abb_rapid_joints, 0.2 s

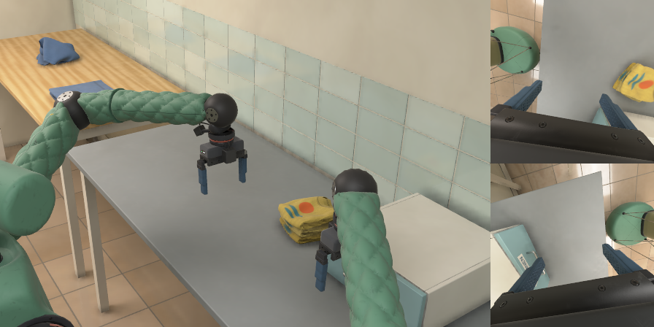R joints 107 61 -83 112 107 -104 -33, 673 -325 242, 1 5 -100, -100 4 0, 110. L joints 111 45 -89 110 110 -97 -26, 692 151 243, 0 -5 -100, 100 -4 0, 110. Torso joints 466. Base. Camera -100 -1030 1020, 53 72 -45, 81 -59 1
T_ROB_R: MoveAbsJ [106.5,60.9,-82.9,111.9,107.0,-103.8,-33.3], vmax, fine, tool0;
T_ROB_R: g_MoveTo 110.0;
T_ROB_L: MoveAbsJ [111.0,44.9,-89.2,109.5,110.2,-96.5,-25.9], vmax, fine, tool0;
T_ROB_L: g_MoveTo 109.8;
Set_torso [465.6];
Set_base [0.0,0.0,0.0];

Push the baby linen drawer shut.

Stop;
